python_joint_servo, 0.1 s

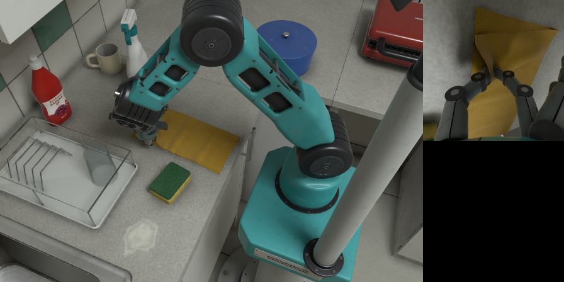R joints -22 34 118 30 30 83, 446 20 28, 10 -43 -90, 20 -87 44, 0, tips 0 -8 122, 19 79 114, 0 4 125, -19 78 115. Camera 47 579 833, 24 -58 -78, -92 -39 0
arm.servo_j([-0.377, 0.586, 2.051, 0.529, 0.515, 1.456])
arm.gripper.move(0.000)
arm.move_thumb(0.000, -0.008, 0.122)
arm.move_index(0.019, 0.079, 0.114)
arm.move_middle(0.000, 0.004, 0.125)
arm.move_ring(-0.019, 0.078, 0.115)

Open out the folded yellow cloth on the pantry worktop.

arm.servo_j([-0.347, 0.586, 1.989, 0.498, 0.594, 1.490])
arm.gripper.move(0.001)
arm.move_thumb(0.000, 0.020, 0.105)
arm.move_index(0.019, 0.073, 0.118)
arm.move_middle(0.000, -0.036, 0.091)
arm.move_ring(-0.019, 0.072, 0.119)
